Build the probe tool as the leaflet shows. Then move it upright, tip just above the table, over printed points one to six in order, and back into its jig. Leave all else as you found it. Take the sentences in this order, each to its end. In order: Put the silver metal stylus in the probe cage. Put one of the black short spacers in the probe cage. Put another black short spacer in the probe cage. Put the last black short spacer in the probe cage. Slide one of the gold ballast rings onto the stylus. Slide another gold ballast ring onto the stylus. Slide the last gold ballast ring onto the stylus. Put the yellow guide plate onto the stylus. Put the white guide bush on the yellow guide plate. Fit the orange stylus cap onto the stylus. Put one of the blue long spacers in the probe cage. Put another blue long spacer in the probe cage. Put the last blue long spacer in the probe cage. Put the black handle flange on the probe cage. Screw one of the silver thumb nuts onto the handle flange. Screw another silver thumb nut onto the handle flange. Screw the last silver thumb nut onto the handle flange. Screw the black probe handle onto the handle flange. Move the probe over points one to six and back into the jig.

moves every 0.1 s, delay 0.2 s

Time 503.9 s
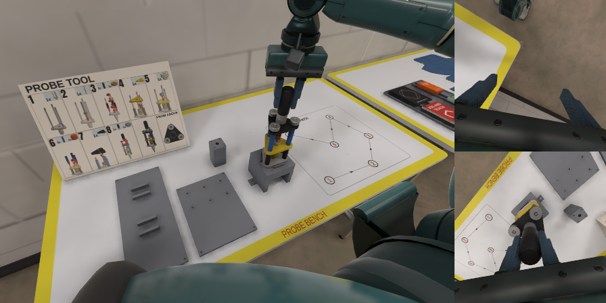C546 R533568357501600501401500510028e597522319 L392596244501600500428500431110e379536171 E474546

R500499499500519501500
R500499500500519501500
R500499500499519500500
R500499500500518500500
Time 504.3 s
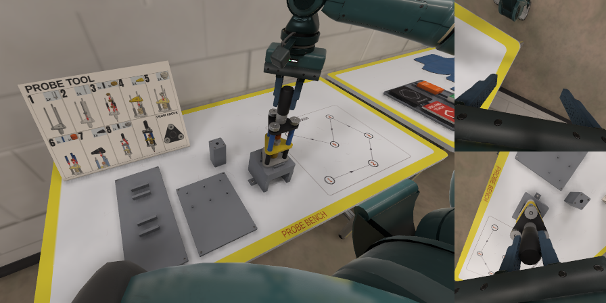C546 R533568357501600501407501537028e597521319 L392596244501600500428500431110e379536171 E474546

R500499500500518500500
R500499500500519501500
R499499500500519500500
R499499500500519500500
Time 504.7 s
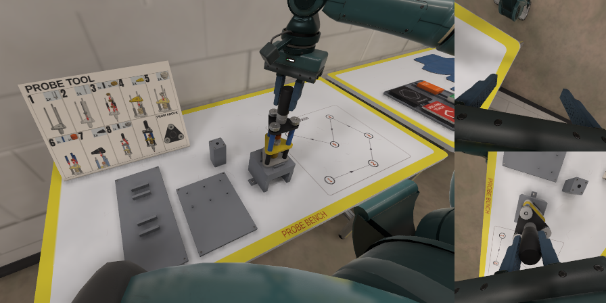C546 R533568357501600500421501562028e597521319 L392596244501600500428500431110e379536171 E474546

R500499500500519501500
R500499500500519501500e501497499
R499499500500519500500
R499499500500518500500
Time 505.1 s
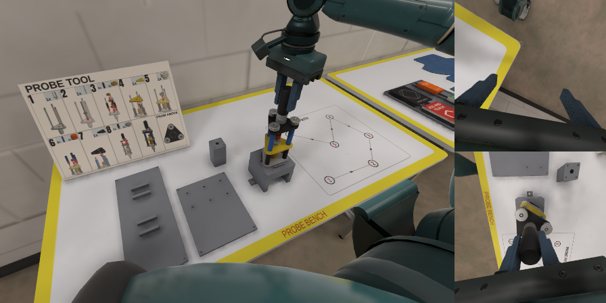C546 R533568357501600500442501581028e597521319 L392596244501600500428500431110e379536171 E474546

R500500499500518501500
R500500499500519501500
R499500499500519500500
R499499499500519500500
